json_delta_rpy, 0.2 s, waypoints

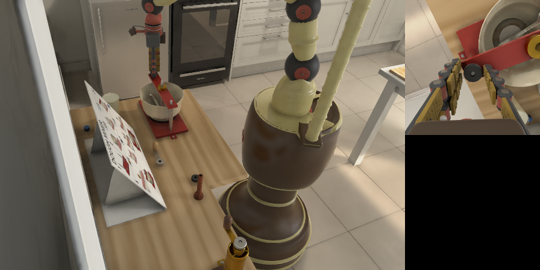R 614 -63 171, 0 -1 -100, -16 99 -1, 36. Base. Camera 344 1164 912, 3 -75 -66, -99 -10 7

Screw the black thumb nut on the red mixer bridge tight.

{"arm": {"position": {"x": 1.1, "y": 0.5, "z": -1.6}, "rotation": {"roll": 0.1, "pitch": 0.1, "yaw": 0.2}, "grip": 0.32}, "base": {"forward": 0.1, "left": 0.1, "turn_left": 0.0}}
